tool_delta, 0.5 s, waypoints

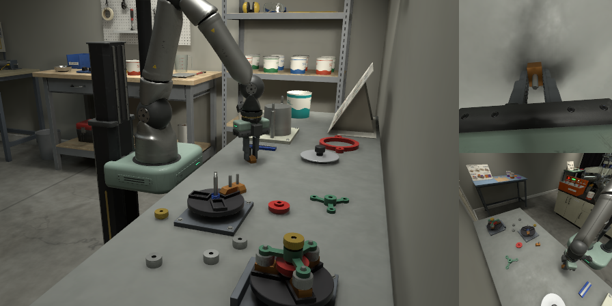R 72 400 1223, 0 100 0, 89 0 45, 20. Base. Camera 1271, 0 30 95, 100 0 0

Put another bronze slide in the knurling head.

R446457459500500544480 B500500500
